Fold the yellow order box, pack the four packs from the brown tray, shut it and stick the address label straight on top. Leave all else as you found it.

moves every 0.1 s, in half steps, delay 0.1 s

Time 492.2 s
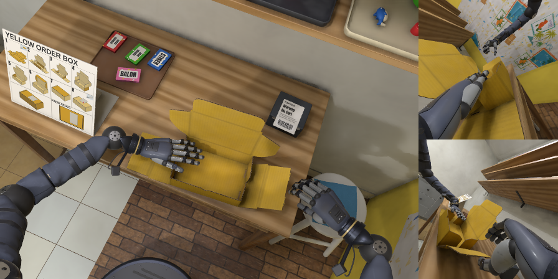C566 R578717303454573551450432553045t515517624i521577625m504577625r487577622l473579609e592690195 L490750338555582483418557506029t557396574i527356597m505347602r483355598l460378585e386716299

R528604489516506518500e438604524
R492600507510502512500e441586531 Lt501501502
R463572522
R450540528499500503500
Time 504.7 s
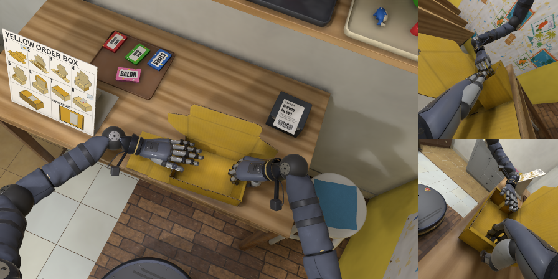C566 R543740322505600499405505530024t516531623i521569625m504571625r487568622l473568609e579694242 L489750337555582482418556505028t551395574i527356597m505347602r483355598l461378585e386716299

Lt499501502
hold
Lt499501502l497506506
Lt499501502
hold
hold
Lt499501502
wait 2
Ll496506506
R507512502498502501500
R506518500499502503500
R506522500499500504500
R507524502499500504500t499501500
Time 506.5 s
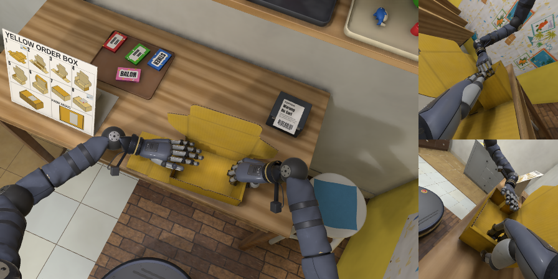C566 R543744322501600500405500530022t516532623i521569625m504570625r487569622l473568609e579696241 L489750337555582482417556505028t549394574i527356597m505347602r483355598l460377584e385716299

R509518503498502501500t500508498m500497499
Rt501509497i500492498m500497499
Rt501510497i499491498m500497499 Ll497507507
hold
Rt501511496i499490498m500496499
R509514503498500501500t501513496
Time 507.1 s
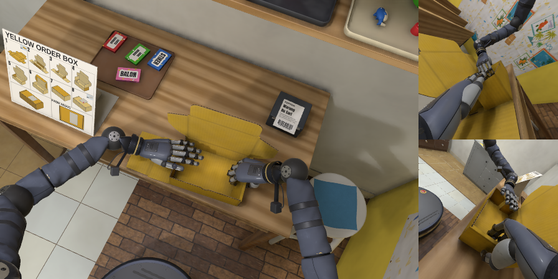C566 R542744322500600501405500531021t516533623i521568625m504569625r487568621l473566609e579697241 L489750337555582482418556505028t549394574i527356597m505347602r483355598l460377585e386716299

R511510503500500506500
R511504503501502510500t501514495i500488497m500495499
R511502503504502513500
R511500503505500515500t502516494i500486496m500493498r501497499l500499500
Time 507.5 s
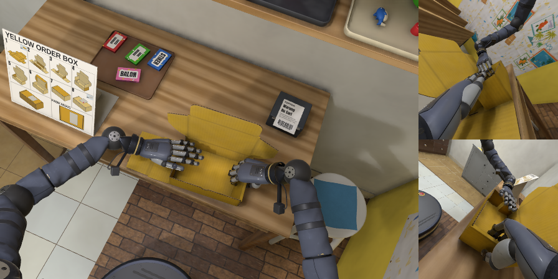C566 R543744322494600502405494531019t516534623i521569625m504570625r487569621l473566609e579697240 L489750337555582482418556505028t549394574i527356597m505347602r483355598l460377585e385716299

R509498503505500515500t502516494i499485496
R508498504504502513500t502517494i499484496m500492497r500496499
Rt502518494i499484496 Ll497507508
R505500503501500504500t502519493i499483495m500492497
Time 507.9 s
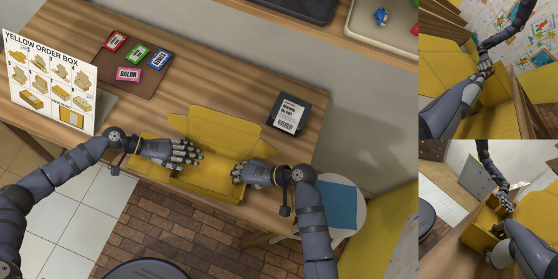C566 R543743322485599505406484530018t516535622i521568625m504569625r488569621l472566609e579699238 L489750337555582482418556505028t549394574i527356597m505347602r483355598l460377585e385716299

Rt502520492i499482495m500491497l500498500 Ll498508508
R506500505t503521491i500481494r501496499 Lt499500501l498510510
Rt503522490m501491497r501496499l501498500 Ll497510509
Ll497507507
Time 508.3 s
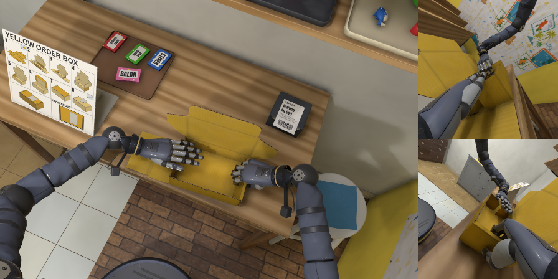C566 R544743322484599505406484530014t515537622i521566625m504567625r488567621l472566609e579699238 L489750337555582483418557505028t549394574i527356597m505347602r483355598l461378586e385716299

Rt503523490i499481494l501497499 Lt500501501
Rt503524489m500491497 Ll497506506
Rt503525488i499480493r500496499l500498500 Ll497507506
Rt503527488i499480493m500491497 Ll497507507
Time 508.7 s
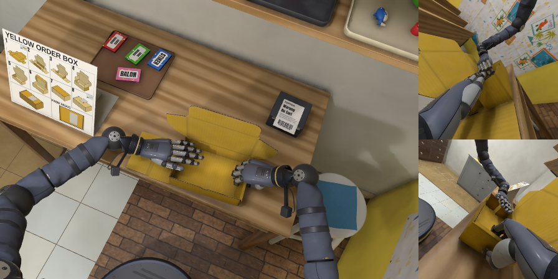C566 R544743322484599505406483530011t516538622i521564625m504565624r488565621l473564609e579699238 L489750337555582483418557505028t549394574i527356597m505347602r483355598l461377585e385716299

Rt503527487l500498500
Rt504528486i498480492m500491497r500497500l500497499 Lt500501502
Rt503526487i498482493m500493498l500498500
Ll497507507
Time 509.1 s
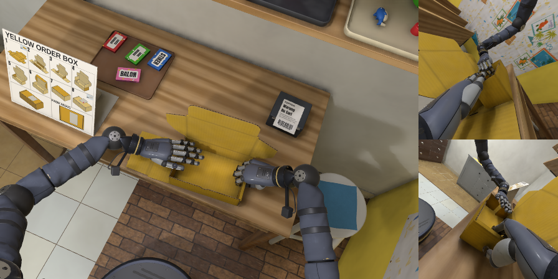C566 R544743321484599505406483530003t516542621i521560624m504561623r488562620l473563609e579699238 L490750337555582482418556505027t549394574i527356597m505347602r483355598l460376584e385716299

Rm501493498r500498500
R496506508496502493500t504527486i501481492m501492497r500497499l500498500
R494512508493502483500 Ll497508507
R492514509494500481500
R492516507494500481500t504529485i498482493l501498500
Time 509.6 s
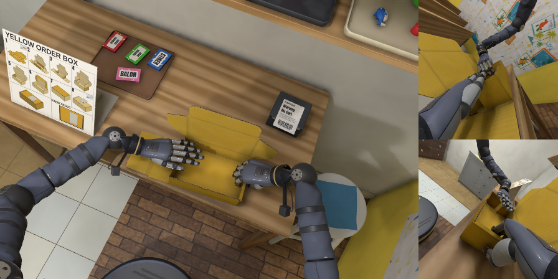C566 R544744322490599503405489531003t516541622i522558624m505559624r488561620l472562609e579699239 L490750337555582482417556505027t549394574i527356597m505347602r483355598l460377585e386716299

R492522507493500483500 Lt500501503l497506506
R494528506493498485500
R495530506t503531483r500499500l500498499
R495528506497500497500 Lt501502502
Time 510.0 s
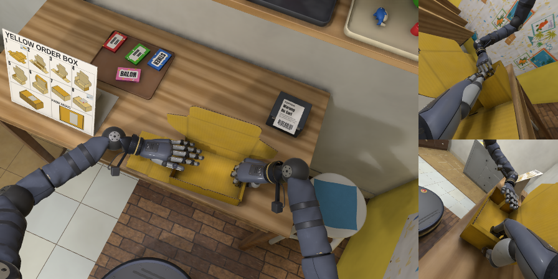C566 R544744322502600500405502531003t517539622i523557624m505558623r488560620l473560609e578697242 L489750337555582482417556505027t550394575i527356597m505347602r483355598l460378586e386716299

Lt503502501
Lt501502501l498506506
Lt503502502
Lt504503502
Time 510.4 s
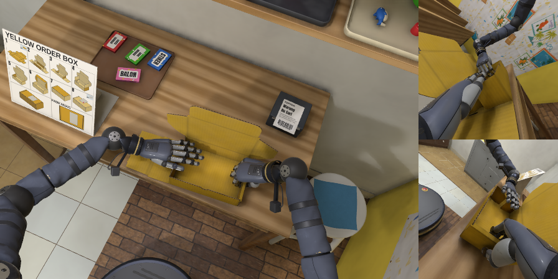C566 R544744322503600500405503531003t517539623i523557624m505558623r488559620l473559608e578696242 L489750337555582482417556504028t549394574i527356597m505347602r483355598l460378586e386716299

Ll498506506
hold
Lt503502502
L497524503
L489494504t502501501
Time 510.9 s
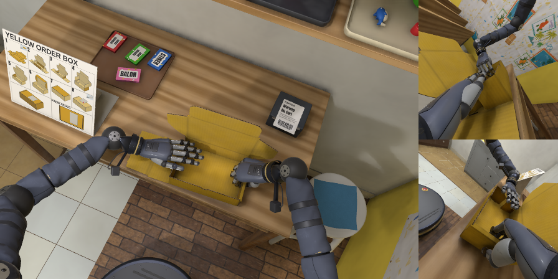C566 R544744322503600500405503531003t517539623i523557624m505558623r488559620l473558608e578696242 L489750337554582482417556504028t550395575i527356597m505347602r483355598l460378586e386716299

L481462506t501501501l498505506e468472512
L471442509t501500500l499503503
L462438506t503500499l502497497
L458442501
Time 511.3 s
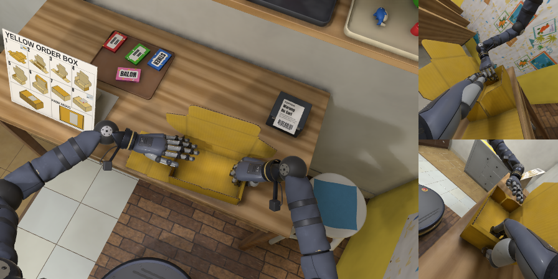C566 R543744323503600499405503531003t517539622i523557624m505558623r488559620l473559608e578697242 L484741338553583480416554503029t552396576i527356597m505347602r483355598l459383592e380711301

R499528496 L455448495500496500500t503500499l501495495
R494528487 L440460471506480494500l500497496
R490528476 L430466444511466488500
R488528468 L435470439513466488500e389440422
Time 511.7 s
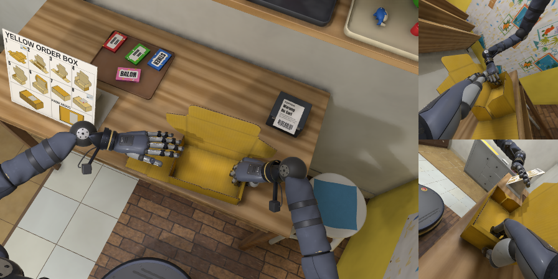C566 R543744322503600500405503531003t516539622i522557624m505558623r488559620l473559608e579697241 L472730333557582489418557496029t556396575i527356597m505347602r483355598l460378586e365705296

R490528468 L444476448512472490500t501500500e412434435
R493528471 L451484459510474491500e431446436
R496528474 L459494463508476491500t501500500e451472430
R497528476 L464502465508478491500t499500500e467498420
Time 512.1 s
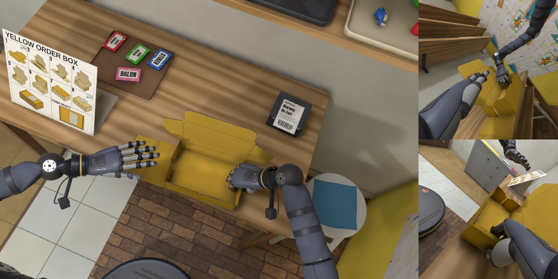C566 R540744318503600500405503531003t515540622i522557625m505558623r488560620l473559608e580697237 L459724323563577509425564483030t557397574i527356597m505347602r483355598l460377585e344691280

R497528476 L466506465508480491500
R497528478 L464508467508480491500t499500500
R497528476 L462518466508476491500
R495528470 L459534463508472487500
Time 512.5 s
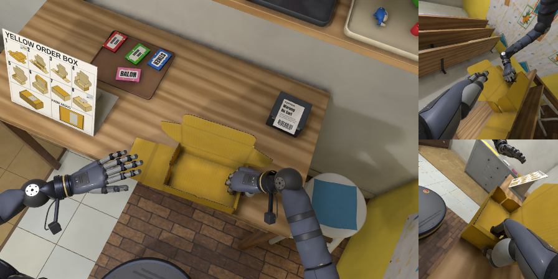C566 R539744315503600500405503531003t515540622i522557625m505558623r488560620l473559608e581698235 L451725315566571524433570476030t556396574i527356597m505347602r483355598l460377585e339694260

R492528467 L456544459508470485500
R495528470e505502484 L453548458508468485500e597558310
L454554460508468485500
L459552465508470485500
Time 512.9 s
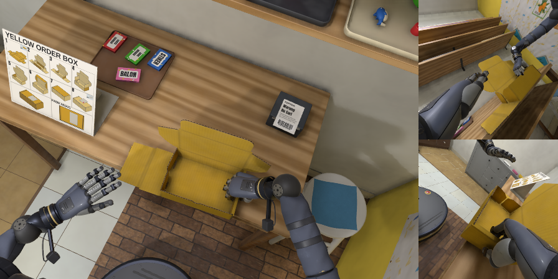C566 R538744311503600501405503531003t515540622i522558625m505559623r488560620l473559608e583697232 L441734307566561544449579467030t555396574i527356597m505347602r483355598l460377585e353709219

L478532478505482490500
R501528491 L496512493
hold
hold
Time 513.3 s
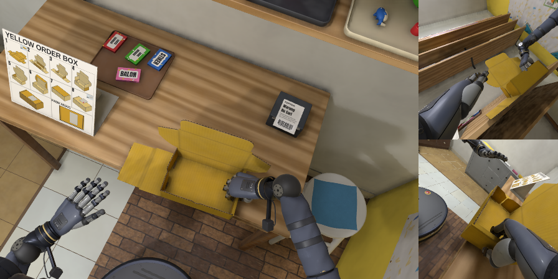C566 R538744311503600500405503531003t515540622i522558625m505559623r488560620l473559608e583697232 L436739303564555553458583464030t555396574i527356597m505347602r483355598l460377585e371712199

hold
hold
L505500503
hold
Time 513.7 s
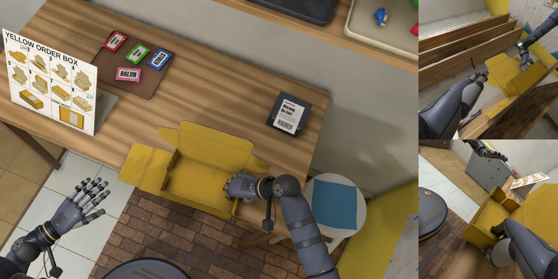C566 R538744311503600500405503531003t515540622i522558625m505559623r488560620l473559608e583697231 L436739303564556553458583464030t555396574i527356597m505347602r483355598l460377585e370712200

L503502503
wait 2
L503500501
Lt503502501i499502502
Lt519519511i498510510m500506506r500502502l500500501
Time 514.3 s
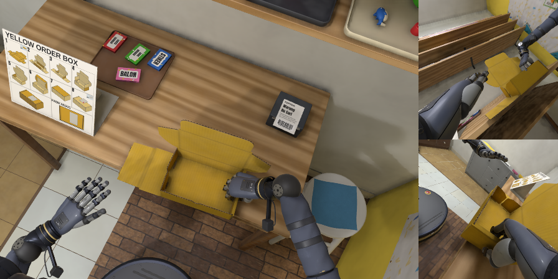C566 R538744311503600500405503531003t515540622i522558625m505559623r488560620l473559608e583697231 L436739303564556553458583464030t555396574i527356597m505347602r483355598l460377585e370712200

Lt521547530i496522520m499517515r502511510l502502503
Lt500575543i496530522m499534520r503517514l506508510
Lt457590540i496528517m499532515r504527518l510515514
Lt446571522m500525509r503522513l509515513
